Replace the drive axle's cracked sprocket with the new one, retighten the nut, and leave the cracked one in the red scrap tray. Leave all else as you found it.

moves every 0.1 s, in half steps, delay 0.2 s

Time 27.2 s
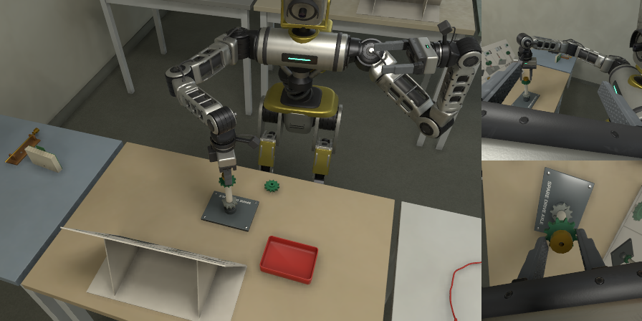C547 R484728446500600500508500400042e449685508 L587653481400507507507507599110e647719492

R500500500500610500500
R500500500500612500500
R500500500500612500500
R500500500500610500500
R500500500500610500500
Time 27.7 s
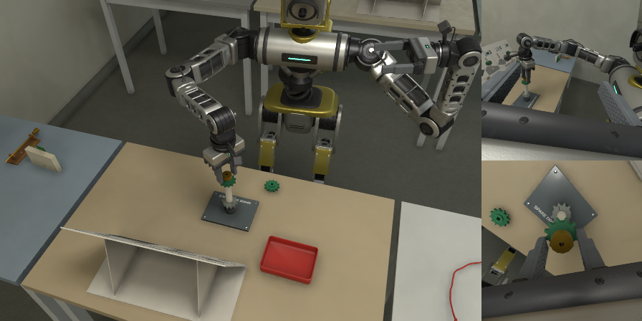C547 R484728446500600500417500444042e449686508 L587653481400507507507507599110e647719492

R500500500500610500500
R500500500500610500500
R500500500500612500500e498492504
R500500500500612500500
R500500500500610500500
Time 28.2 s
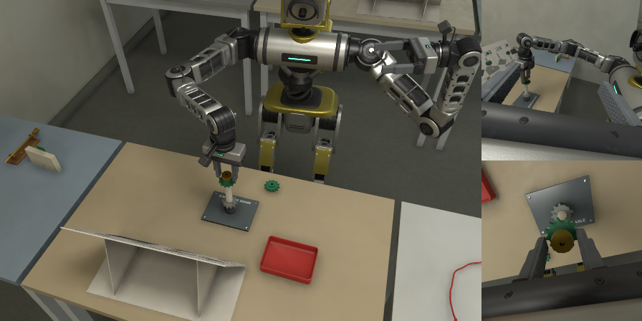C547 R484728446500600500410500544042e449686508 L587653481400507507507507599110e647719492

R500500500500610500500
R500500500500610500500
R500500500500610498500
R500500500500612498500
R500502500500586500500
